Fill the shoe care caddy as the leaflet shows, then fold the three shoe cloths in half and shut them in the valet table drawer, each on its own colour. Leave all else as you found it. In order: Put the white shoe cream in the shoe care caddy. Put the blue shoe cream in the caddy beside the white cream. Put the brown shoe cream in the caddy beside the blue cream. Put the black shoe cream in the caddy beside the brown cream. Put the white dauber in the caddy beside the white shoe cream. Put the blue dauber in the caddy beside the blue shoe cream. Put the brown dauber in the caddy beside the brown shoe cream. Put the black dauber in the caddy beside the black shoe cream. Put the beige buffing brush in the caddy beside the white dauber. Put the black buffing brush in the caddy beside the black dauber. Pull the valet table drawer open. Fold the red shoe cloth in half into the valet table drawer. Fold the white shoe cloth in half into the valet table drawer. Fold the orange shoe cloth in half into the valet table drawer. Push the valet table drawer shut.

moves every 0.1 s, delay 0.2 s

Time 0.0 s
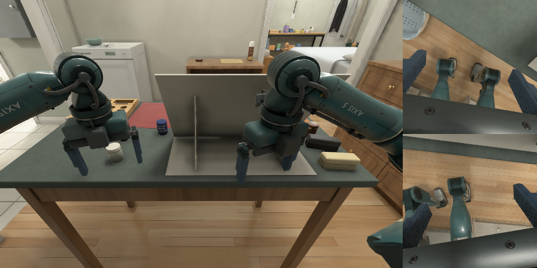C533 R533569321500600500594500535110e600547313 L445570328499600500594501534110e395536276 E480533

hold
E509500
E531500
E563500
E596500
E623499
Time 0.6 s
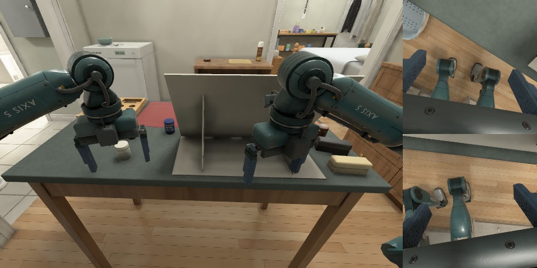C533 R540569319500600500596500528110e606547306 L452570331499600500596501528110e399536283 E484533

E640499
E643499
E635500
E616500
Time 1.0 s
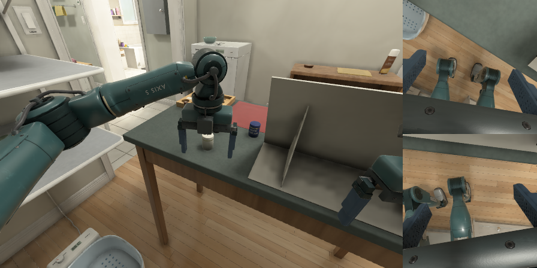C533 R579569286500600500597500476110e629547241 L510570341499600500597501475110e439536326 E515533

E585500
E550500
hold
hold
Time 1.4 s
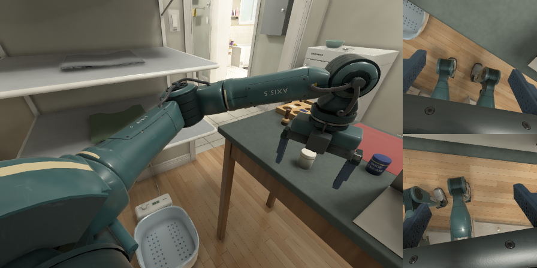C533 R596569242500600500575500434110e620547179 L560570323499600500574501433110e491536342 E542533

hold
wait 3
E498500
E487500
E466500
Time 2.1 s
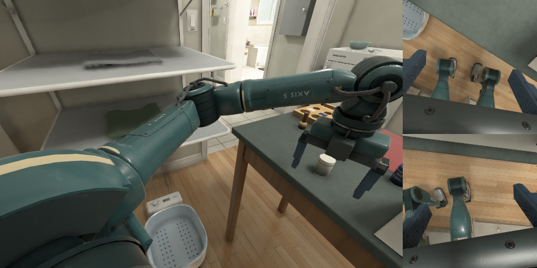C533 R597569237500600500571500430110e617547173 L565570319500600501571501430110e497536342 E545533

E440500
E413500
E388500
E366500
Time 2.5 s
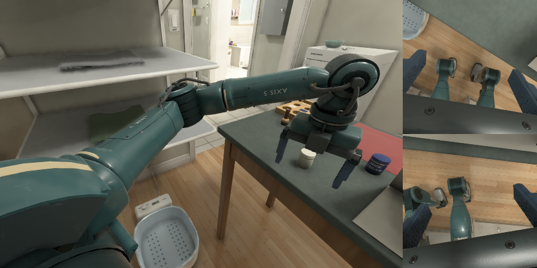C533 R595569249500600500579500439110e623547188 L554570327499600500579501439110e483536341 E538533

E349500
E336500
E329500
E328500
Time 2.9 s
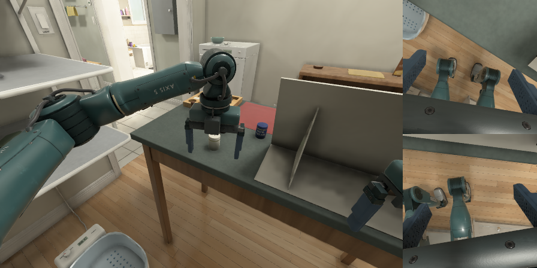C533 R571569296500600500599500488110e627547258 L496570341499600500599501488110e428536317 E507533

E334500
E345500
E361500
E382500
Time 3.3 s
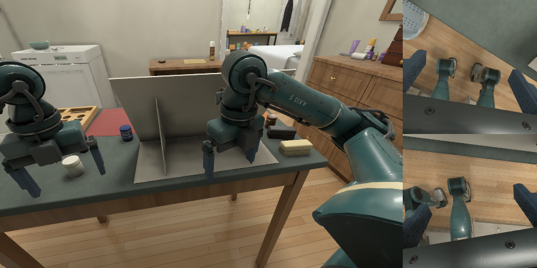C533 R506569327500600500581500559110e573547338 L420570309499600500581501559110e386536245 E464533

E407500
E434500
hold
hold
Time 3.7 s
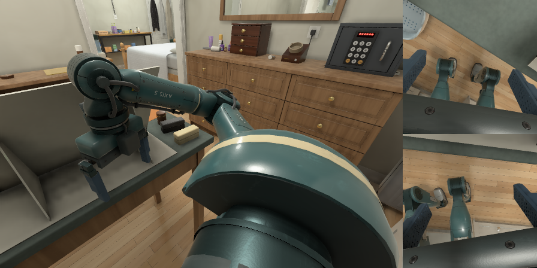C533 R453569317500600500538500593110e505547361 L389570256500600499538501593110e395536184 E433533

hold
hold
hold
hold
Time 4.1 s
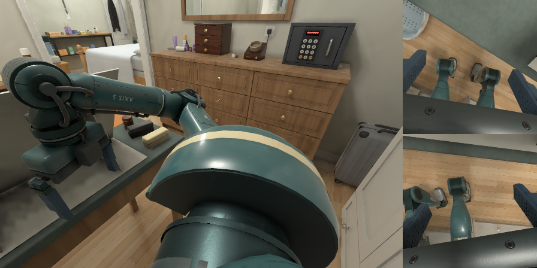C533 R442569310500600500525500597110e488547360 L387570242500600499526501597110e401536171 E425533

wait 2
R500497500 L500497500
R500493500e500493500 L500493500e500493500
R500488500e501487500 L500488500e500487500
R500483500e501482500 L500484500e500483500
R500480500e500479500 L500480500e500479500
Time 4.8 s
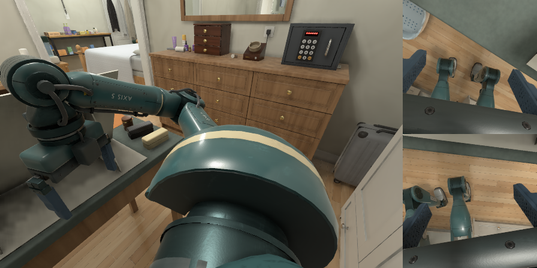C533 R442568310500600500525500597110e487547360 L387570242500600499526501597110e401536171 E425533

R500476500e499478500 L500476500e500477500
R500474500e498478500 L500473500e500477501
R500477500e499479500 L500476500e500478500
R500480500e500480500 L500480500e500480500
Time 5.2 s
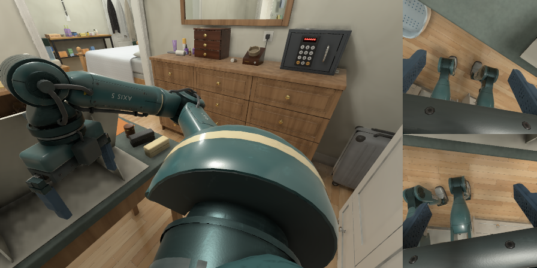C533 R442568310500600500525500597110e487548360 L387569242500600499526501597110e401536171 E425533

R500480500e500480500 L500481500e500481500
R500479500e500479500 L500479500e500480500
R500480500e500480500 L500481500e500480500
R500482500e500481500 L500482500e500481500
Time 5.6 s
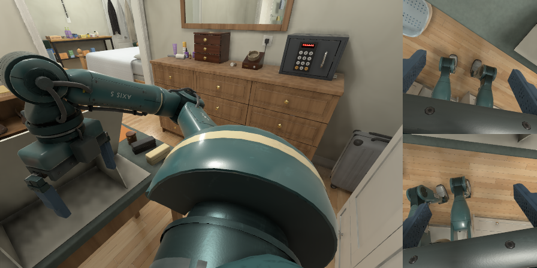C533 R442567310500600500525500597110e487547360 L387568242500600499526501597110e401536171 E425533

R500482500e500482500 L500482500e500482500
R500482500e500483500 L500482500e500482500
R500482500e500482500 L500482500e500481500
R500483500e500482500 L500483500e500483500
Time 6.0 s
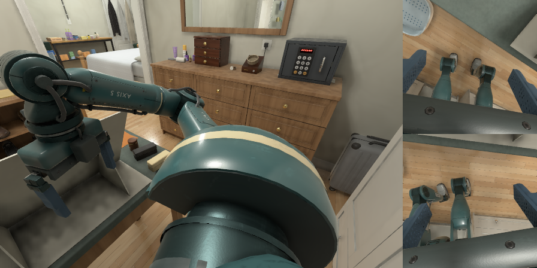C533 R442567310500600500525500597110e487547360 L387568242500600499526501597110e401536171 E425533

R500483500e500483500 L500483500e500484500
R500482500e500483500 L500482500e500482500
R500483500e500482500 L500482500e500482500
R500484500e500483500 L500484500e500484500
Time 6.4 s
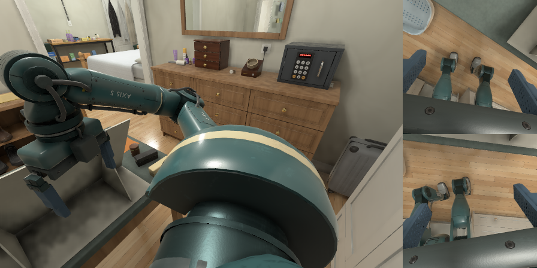C533 R442567310500600500525500597110e487547360 L387568242500600499526501597110e401536171 E425533

R500484500e500485500 L500484500e500484500
R500484500e500484500 L500484500e499484500
R500482500e500481500 L500481500e500481500
R500482500e500482500 L500483500e500482500
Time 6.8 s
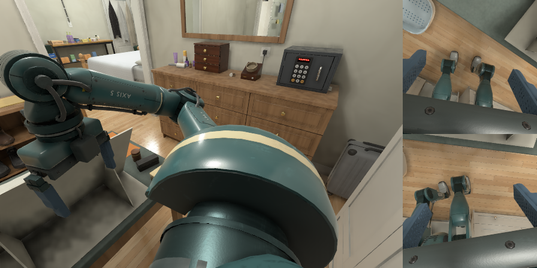C533 R442567310500600500525500597110e487547360 L387568242500600499526501597110e401536171 E425533

R500482500e500482500 L500483500e500482500
R500483500e500482500 L500482500e500482500
R500484500e500484500 L500484500e500484500
R500485500e500485500 L500485500e500485500
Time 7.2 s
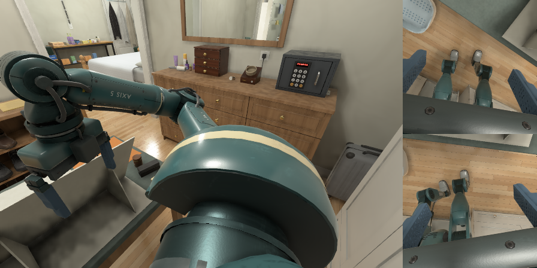C533 R442567310500600500525500597110e487547360 L387568242500600499526501597110e401535171 E425533

R500486500e500485500 L500486500e499485500
R500487500e502484500 L500487500e500485499
R500490500e502487500 L500490500e500487499
Re502493500
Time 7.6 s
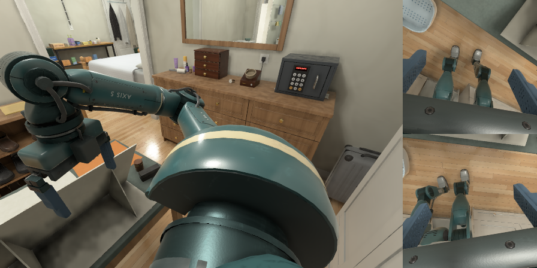C533 R442568310500600500525500597110e487547360 L387569242500600499526501597110e401536171 E425533

R500499500 L500499500
hold
hold
hold
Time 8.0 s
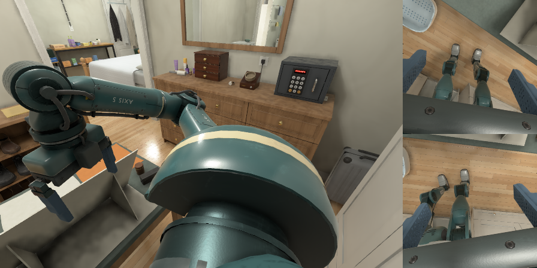C533 R442570310500600500525500597110e488548360 L387572242500600499526501597110e401536171 E425533

hold
E512511
E538537
E570568
E593590
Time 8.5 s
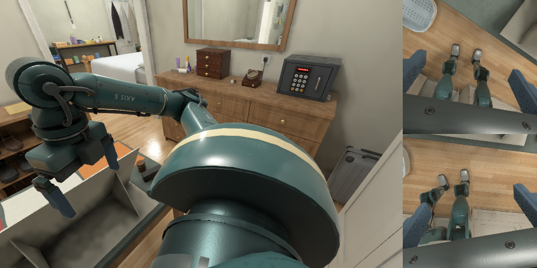C534 R445569312500600500528500596110e491547361 L387571245500600499528501596110e400535174 E427534

E597594
E580577
E549547
hold
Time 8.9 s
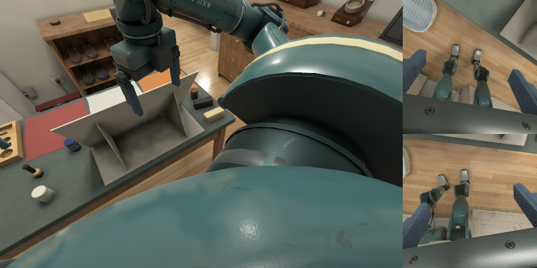C555 R479563332500600500561500579110e540540360 L401564291500600499562501579110e386529220 E448555

hold
hold
hold
hold
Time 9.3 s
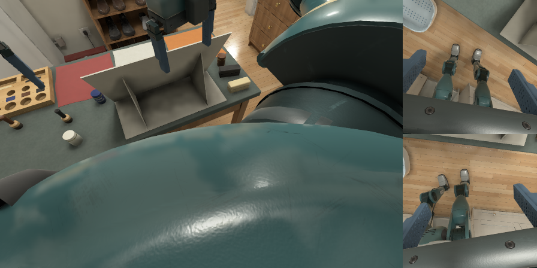C562 R491561335500600500571500571110e555539356 L408562304499600500571501571110e385527236 E455562

hold
E501496
E509476
E520446
E530418
E534407
E530419
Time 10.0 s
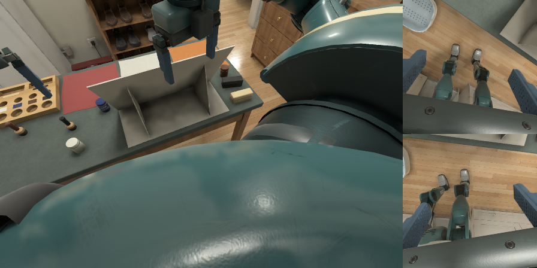C557 R494562334500600500573500569110e559540352 L411564306499600500573501568110e385528238 E457557

E519449
hold
hold
hold
